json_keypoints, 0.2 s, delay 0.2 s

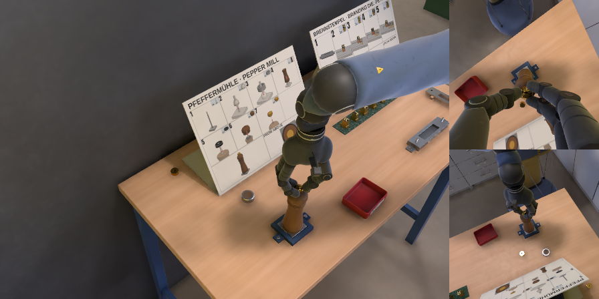R 639 -221 186, -1 0 -100, 60 80 0, 7, tips 0 -16 174, 15 14 176, -15 14 176. Base. Camera 237 337 1034, 53 -43 -73, -63 -77 -1
{"arm": {"points": [640.0, -220.9, 306.2, 631.1, -231.4, 186.3, 647.3, -209.7, 186.2], "thumb": [0.0, -15.5, 174.4], "index": [15.2, 13.9, 176.5], "middle": [-15.2, 14.4, 176.4]}, "base": [0.0, 0.0, 0.000]}

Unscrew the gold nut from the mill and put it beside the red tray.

{"arm": {"points": [642.3, -220.9, 305.0, 642.8, -230.9, 185.0, 639.9, -211.1, 185.1], "thumb": [0.0, 7.3, 163.0], "index": [15.2, -4.2, 168.1], "middle": [-15.2, -4.1, 168.1]}, "base": [0.1, 0.0, 0.000]}
